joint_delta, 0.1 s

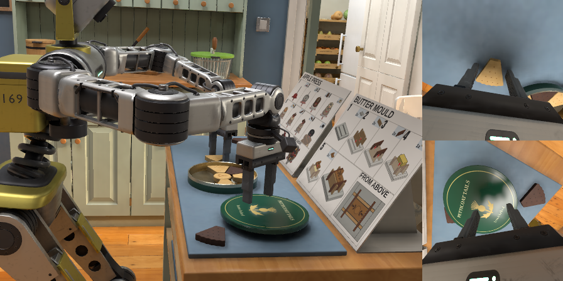R joints 88 47 -89 94 -92 90 -82, 478 -225 91, 0 0 -100, -77 -64 0, 60. L joints 90 53 -103 102 -92 77 -100, 444 246 31, 0 0 -100, 50 -86 0, 60. Torso joints 354. Base. Camera 274 -1185 471, 10 96 -26, 100 -9 5

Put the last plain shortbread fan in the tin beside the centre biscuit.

L500500500500500500500486 B500500500
